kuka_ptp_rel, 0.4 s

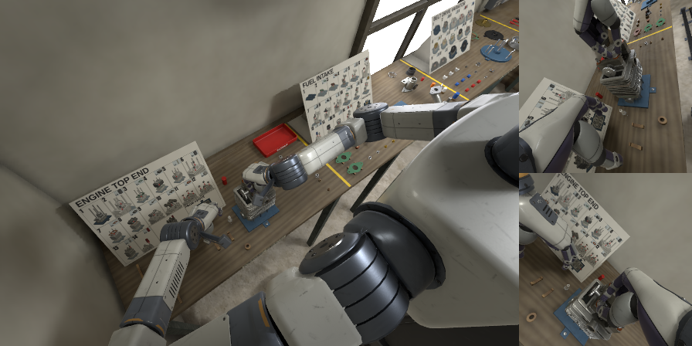R joints 49 4 -87 102 14 -88 78, 420 132 229, 0 2 -100, 97 25 0, 1, tips 15 35 124, 16 57 126, 7 45 63, -10 42 56, -22 41 51. L joints 19 72 -55 109 72 -29 -19, 417 297 169, 0 0 -100, -67 74 0, 81, tips 15 2 124, 24 -95 125, 6 -95 125, -10 -40 66, -21 -39 59. Torso joints 939. Base. Camera 88 344 950, 44 -31 -84, -58 -82 0

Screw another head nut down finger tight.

R: PTP_REL {A1 -0.55, A2 -3.96, A3 -0.10, A4 -3.35, A5 -1.47, A6 -8.19, A7 9.79}
R: GRIP(0.0)
L: PTP_REL {A1 0.00, A2 0.09, A3 0.04, A4 0.21, A5 -0.19, A6 -0.06, A7 0.26}
